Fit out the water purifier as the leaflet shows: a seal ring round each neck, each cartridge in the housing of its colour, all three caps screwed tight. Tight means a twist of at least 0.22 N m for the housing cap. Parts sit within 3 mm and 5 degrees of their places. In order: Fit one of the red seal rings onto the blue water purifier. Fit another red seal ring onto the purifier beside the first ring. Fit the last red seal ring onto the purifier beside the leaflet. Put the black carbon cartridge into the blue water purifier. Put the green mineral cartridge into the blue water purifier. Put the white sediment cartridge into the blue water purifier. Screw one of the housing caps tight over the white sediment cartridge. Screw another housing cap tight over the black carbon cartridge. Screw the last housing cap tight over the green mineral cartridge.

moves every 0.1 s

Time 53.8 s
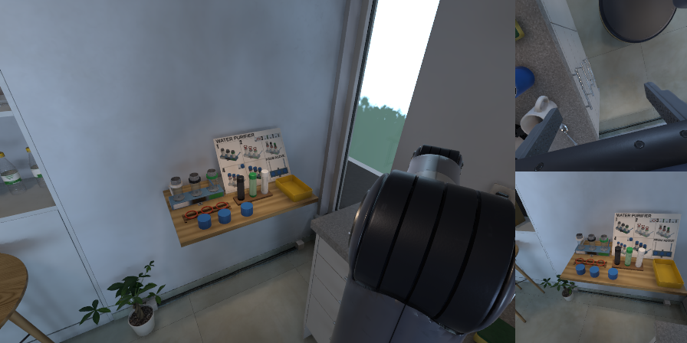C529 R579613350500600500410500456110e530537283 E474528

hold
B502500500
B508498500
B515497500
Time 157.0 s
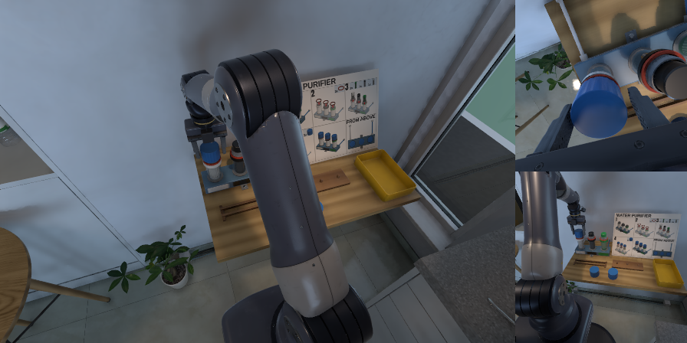C549 R464641389500600500597500524070e500545322 E483550

R500499499500500500497
R499499500
R500500500500500500497
R501500499500500500497
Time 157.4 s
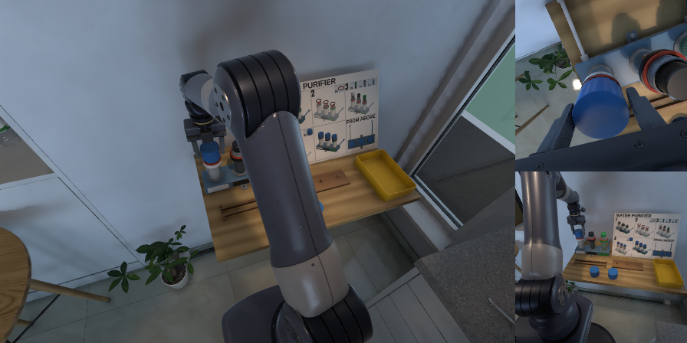C549 R463641389500600500597500524066e499545323 E483550

R501499499501500500497
R501498499501500500497
R501499499500500500497
R501500499500500500497
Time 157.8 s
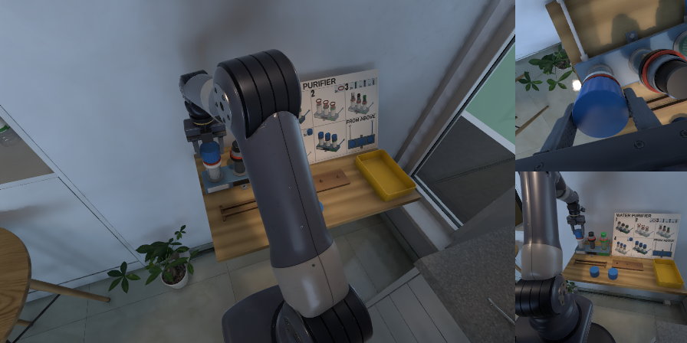C549 R463641389500600500597500524060e499545322 E483550

R501499500500500501497
R501499500500500501497
R501499500500502500500
R501499499500508500500
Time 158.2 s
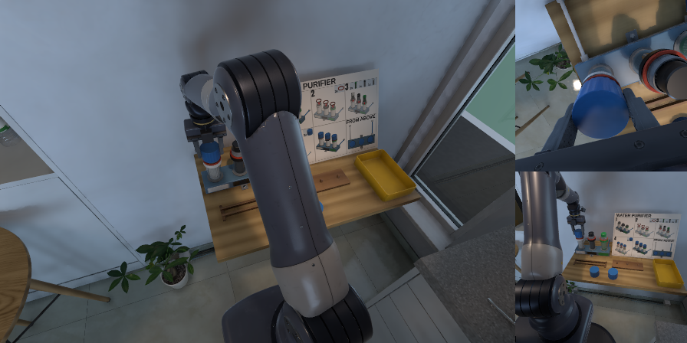C549 R463641389500600500597500523057e499545322 E483550

R500500499500515500500
R500500499500518500500
R501500500500519500500
R501500500500519500500
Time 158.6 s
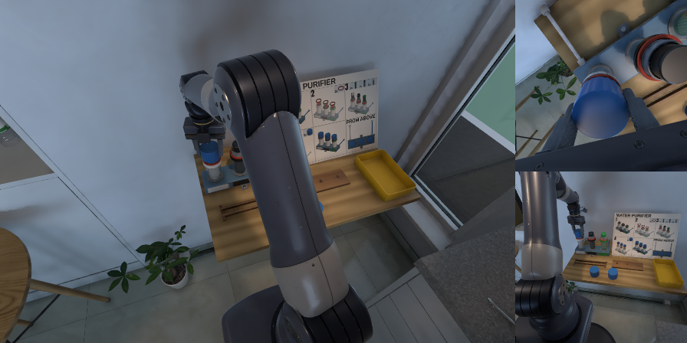C549 R463641389500600500600500502057e499545322 E483550

R501500500500519500500
R501500500500519500500
R501500500500519500500
R501500500500519500500
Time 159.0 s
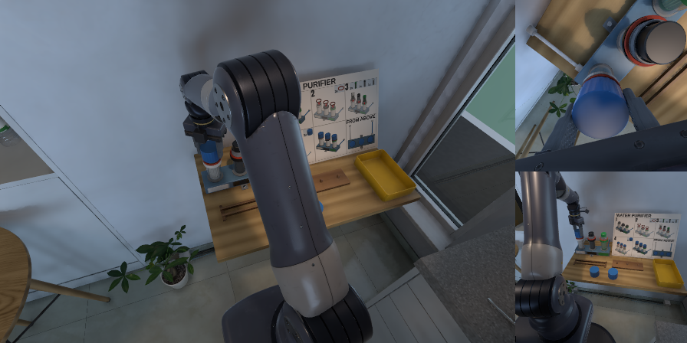C549 R463641389500600500596500473057e499545323 E483550

R501500500500518500500
R501500500500518500500
R501500500500519500500
R501500500500519500500
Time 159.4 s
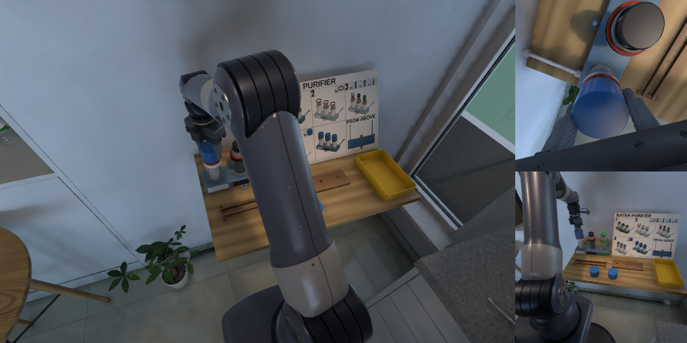C549 R463641389500600500583500443057e499545323 E483550

R501500499500518500500
R502500499500518500500
R502500499500517500500
R502500499500511500500
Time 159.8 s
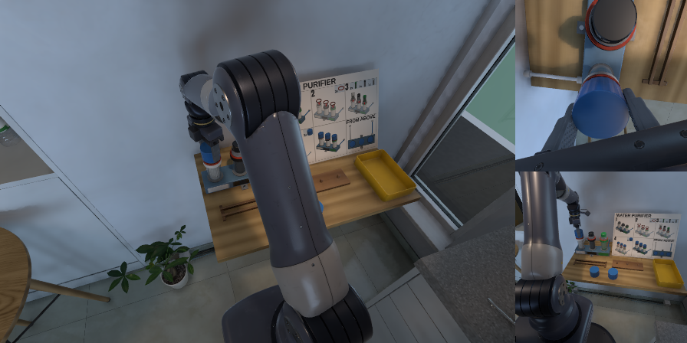C549 R463642389500600500566500425057e499545322 E483550

hold
hold
R502500499500508500500
R502500499500516500500
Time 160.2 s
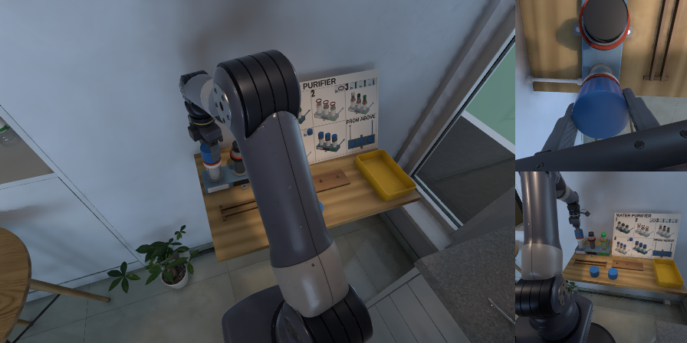C549 R463642389500600500557500418057e499545323 E483550

R502500499500518500500
R502500499500518500500
R502500499500519500500
R502500499500519500500
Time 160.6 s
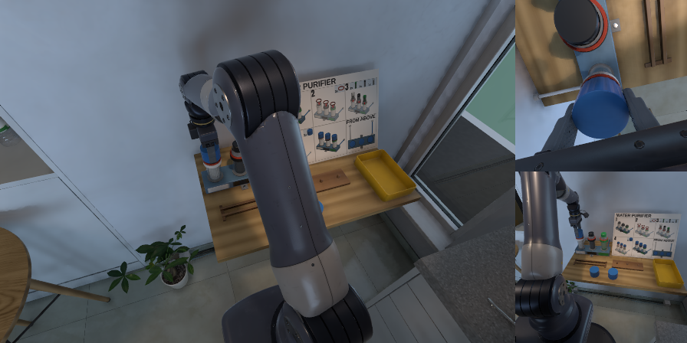C549 R463642389500600500532500405057e499545323 E483550

R502500499500519500500
R502501499500519500500
R502500498500519500500
R502500498500518500500
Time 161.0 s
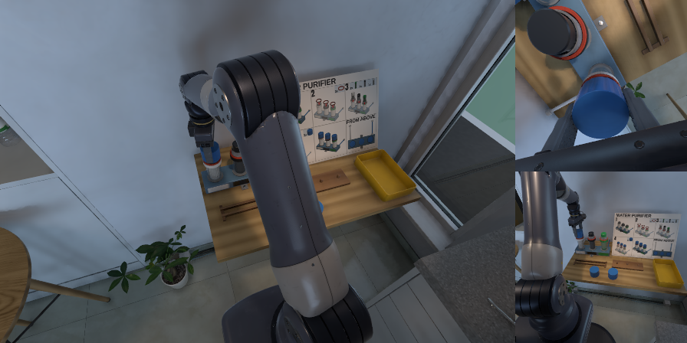C549 R463642390500600500503500400057e499545323 E483550

R503500498500518500500
R503500498500519500500
R503500498500519500500
R502500498500519500500
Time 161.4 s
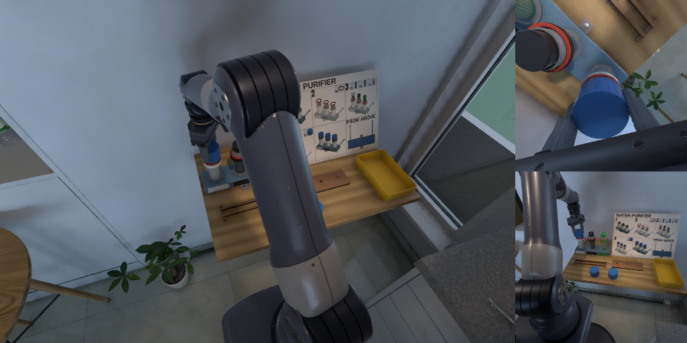C549 R463642390500600500475500403057e499545322 E483550

R502500498500518500500
R502501498500517500500
R502500497500511500500
hold
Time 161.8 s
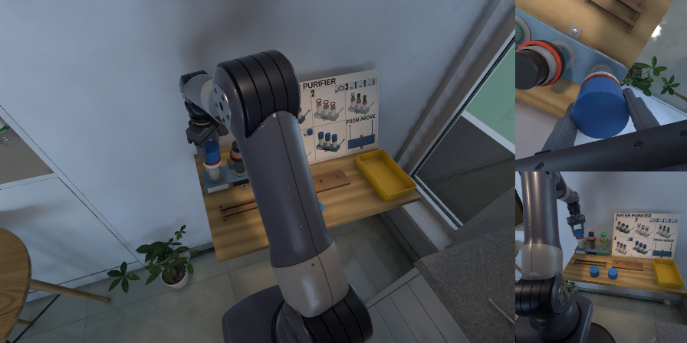C549 R463642390500600500453500412057e499545323 E483550

hold
R502500497499507500500
R502501497499515500500
R502501497500519500500
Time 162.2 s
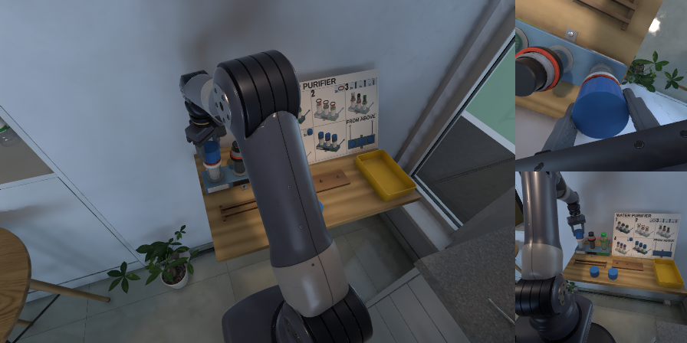C549 R463642390500600500443500418057e499545323 E483550

R502501497500519500500
R502501497499519500500
R502501497499518500500
R502501497500518500500
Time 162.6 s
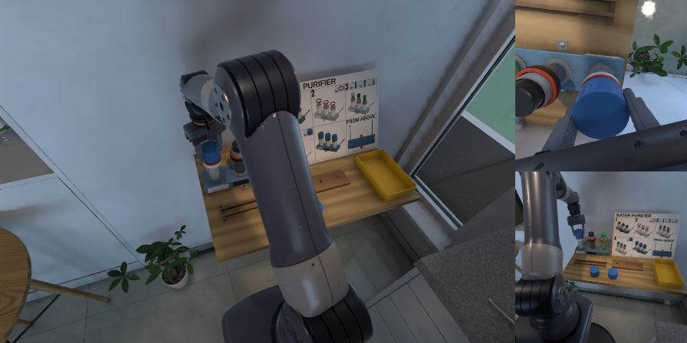C549 R463642390500600500424500435057e499545323 E483550

R502501497500519500500
R502501497499519500500
R502501497499519500500
R501501497499519500500
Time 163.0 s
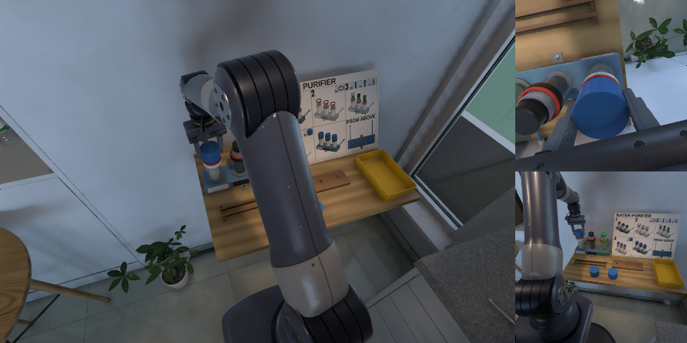C549 R463642390500600500409500459057e499545323 E483550

R501501497499518500500
R501501497500518500500
R501501497500519500500
R501501497499519500500
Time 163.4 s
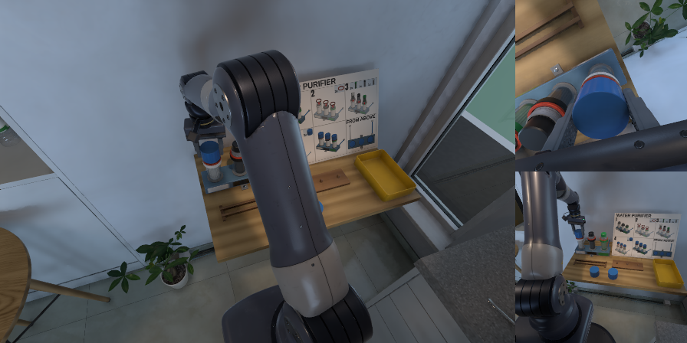C549 R463642390500600501401500486057e499545323 E483550

R501501497499517500500
R501501497500511500500
hold
hold
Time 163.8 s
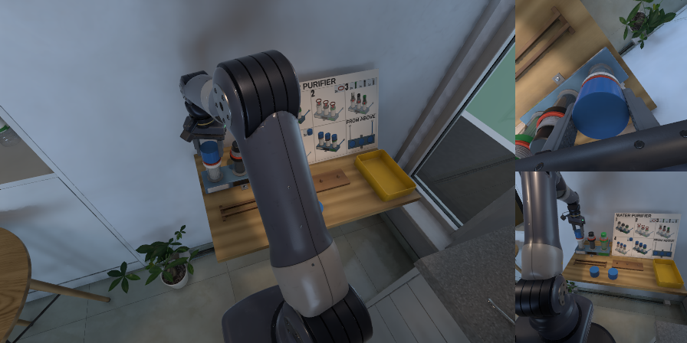C549 R463642390500600500400500507057e499545323 E483550

R501501497499507501500
R501501497499514501500
R501501497500516500500
R501501498500517500500
